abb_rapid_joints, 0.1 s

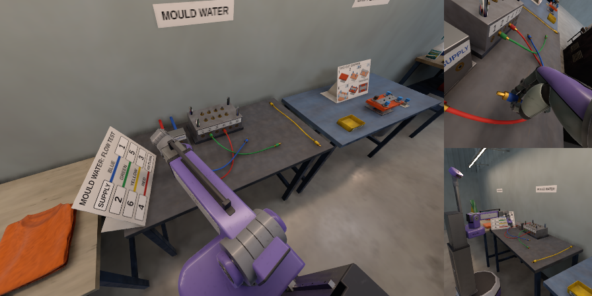R joints -3 87 55 -29 -91 113, 601 -57 91, 16 11 -98, -27 -95 -15, 11, tips 13 34 122, 24 59 122, 6 60 122, -7 29 65, -17 30 61. Torso joints 710. Base. Camera 19 124 808, 53 -40 -75, -60 -80 0
MoveAbsJ [-3.2,87.2,55.2,-28.5,-91.0,112.5], vmax, fine, tool0;
g_MoveTo 10.5;
Set_thumb [12.6,34.1,121.9];
Set_index [24.2,59.2,122.2];
Set_middle [6.2,60.1,122.5];
Set_ring [-7.3,29.0,65.4];
Set_little [-17.0,29.8,61.0];
Set_torso [710.2];
Set_base [0.0,0.0,0.0];

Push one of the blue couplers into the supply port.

MoveAbsJ [-0.8,86.4,89.4,-29.6,-88.4,107.9], vmax, fine, tool0;
g_MoveTo 0.0;
Set_thumb [19.1,61.3,109.8];
Set_index [21.3,46.9,118.6];
Set_middle [5.4,47.3,116.5];
Set_ring [-8.1,29.1,62.6];
Set_little [-14.9,30.5,63.3];
